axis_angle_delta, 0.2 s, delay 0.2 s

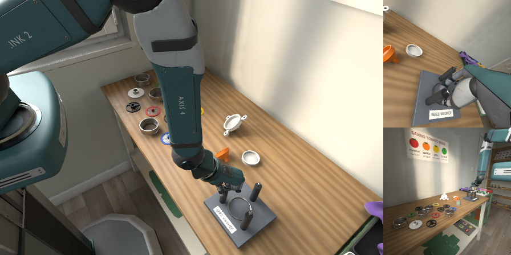R 499 -184 100, 0 0 -100, 91 -41 0, 0, tips 4 36 124, 27 58 126, 7 45 69. Camera 259 -436 718, 30 62 -72, 90 -43 0

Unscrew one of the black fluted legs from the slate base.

position: -0.1 0.0 -0.1; rotation: -0.15 0.98 0.11 0.1; gripper: 1.0; thumb: 0.1 -0.9 0.0; index: -0.2 0.4 -0.1; middle: 0.0 0.0 -0.1
